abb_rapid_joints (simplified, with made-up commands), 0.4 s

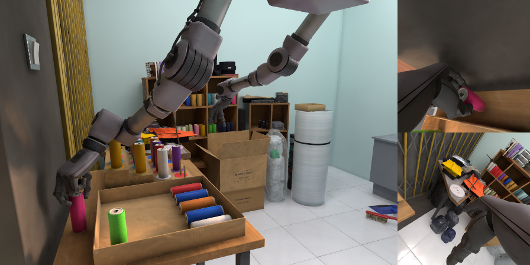R joints 27 -14 48 -22 -40 15, 624 -129 184, 0 0 -100, 100 0 0, 96, tips 15 -12 123, 26 105 124, 5 106 125, -16 106 122, -40 102 103. L joints -1 26 56 -10 -64 109, 290 618 101, 0 0 -100, 26 -96 0, 34, tips 15 -22 125, 23 -71 126, 5 -71 126, -11 -40 66, -27 -38 59. Torso joints 732. Base. Camera -468 692 420, 82 -53 -20, -55 -84 -2
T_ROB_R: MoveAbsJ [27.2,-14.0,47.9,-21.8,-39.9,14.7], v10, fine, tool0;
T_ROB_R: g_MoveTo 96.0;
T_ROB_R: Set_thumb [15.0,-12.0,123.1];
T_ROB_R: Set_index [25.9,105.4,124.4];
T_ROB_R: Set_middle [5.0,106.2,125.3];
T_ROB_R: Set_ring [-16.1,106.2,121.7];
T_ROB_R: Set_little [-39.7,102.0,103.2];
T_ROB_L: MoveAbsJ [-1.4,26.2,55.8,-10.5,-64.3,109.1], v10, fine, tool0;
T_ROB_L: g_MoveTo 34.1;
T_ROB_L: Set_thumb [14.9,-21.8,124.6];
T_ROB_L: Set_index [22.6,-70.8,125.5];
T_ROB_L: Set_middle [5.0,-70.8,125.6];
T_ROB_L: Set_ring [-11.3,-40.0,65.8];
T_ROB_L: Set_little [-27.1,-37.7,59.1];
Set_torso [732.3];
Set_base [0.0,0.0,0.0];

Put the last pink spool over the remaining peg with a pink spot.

T_ROB_R: MoveAbsJ [27.3,-14.0,47.8,-21.8,-39.9,14.7], v10, fine, tool0;
T_ROB_L: MoveAbsJ [-8.3,31.5,73.6,-4.1,-76.4,108.8], v200, fine, tool0;
T_ROB_L: g_MoveTo 17.0;
T_ROB_L: Set_thumb [16.7,-37.0,120.8];
T_ROB_L: Set_index [21.5,-62.9,123.5];
T_ROB_L: Set_middle [5.0,-64.1,122.6];
T_ROB_L: Set_ring [-11.3,-40.0,62.8];
T_ROB_L: Set_little [-27.1,-37.7,56.2];
